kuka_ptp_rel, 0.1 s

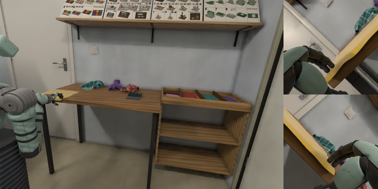R joints 29 -3 -19 145 -4 -88 37, 529 -120 791, 65 -1 -76, 76 1 65, 48, tips 13 9 105, 17 69 105, 4 70 105. L joints 34 9 -25 145 0 -96 54, 528 112 791, 66 -1 -75, -75 0 -66, 49, tips 12 -8 104, 18 -70 105, 4 -70 105. Torso joints 53. Base. Camera -375 -871 1158, 95 13 -27, 15 -99 6

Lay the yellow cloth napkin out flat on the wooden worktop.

R: PTP_REL {A1 2.24, A2 2.40, A3 -0.08, A4 -1.02, A5 0.54, A6 -0.70, A7 0.80}
R: GRIP(47.8)
L: PTP_REL {A1 -0.01, A2 0.02, A3 -0.02, A4 -0.07, A5 -0.03, A6 0.05, A7 0.03}
